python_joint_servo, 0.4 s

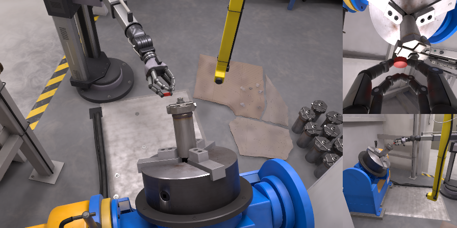R joints 52 151 151 -3 -10 -104, 676 -810 959, 60 -78 -18, 73 62 -29, 24, tips 19 -18 146, 18 22 146, -18 5 146, -18 -5 146. Torso joints 673. Camera 815 -1565 1841, -9 59 -80, 98 19 3
arm.servo_j([0.911, 0.151, 0.151, -0.052, -0.179, -1.820])
arm.gripper.move(0.024)
arm.move_thumb(0.019, -0.018, 0.146)
arm.move_index(0.018, 0.022, 0.146)
arm.move_middle(-0.018, 0.005, 0.146)
arm.move_ring(-0.018, -0.005, 0.146)
torso.move(0.673)

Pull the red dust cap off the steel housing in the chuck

arm.servo_j([1.011, 0.149, 0.149, 0.032, -0.303, -1.813])
arm.gripper.move(0.008)
arm.move_thumb(0.019, -0.001, 0.140)
arm.move_index(0.018, -0.003, 0.136)
arm.move_middle(-0.018, -0.016, 0.133)
arm.move_ring(-0.018, 0.016, 0.133)
